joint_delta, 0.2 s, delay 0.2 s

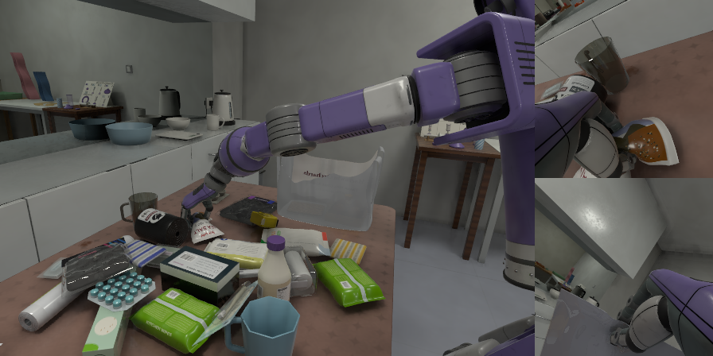R joints 62 92 -39 129 3 -28 88, 539 -299 404, 76 13 -64, 63 11 77, 0, tips 17 36 125, 21 52 126, 4 48 126, -12 46 121. L joints 90 47 -93 45 57 -53 91, 589 509 22, 5 -11 -99, -32 -94 9, 8, tips 18 -37 121, 20 -59 125, 4 -61 125, -12 -64 122. Torso joints 445. Base. Camera -292 747 465, 84 -44 -31, -45 -89 4

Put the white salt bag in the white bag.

R500502499501497501504500t500522492i499488495m500494497r500499500 L503503500506499496501492t502474488i499520492m501511495r500505498 B500500500
